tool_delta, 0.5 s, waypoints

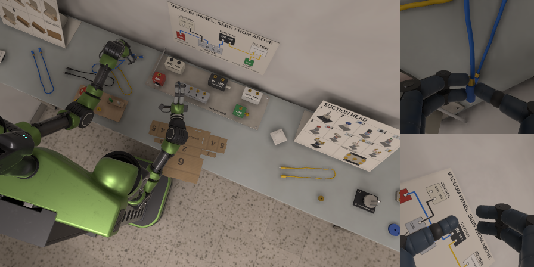R -89 1113 490, 9 -51 85, 15 -84 -52, 21, tips 0 -20 129, 12 19 130, -12 19 130. L -372 1388 758, 25 97 7, -30 1 95, 6, tips 0 17 127, 12 -6 129, -12 -6 130. Base. Camera 1438, 0 97 23, 100 0 0

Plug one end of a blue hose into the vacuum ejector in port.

R501500500500500500501t500500500i500499500m500499500 L568560335493428467494t500493497i500505497m500507496 B500500500
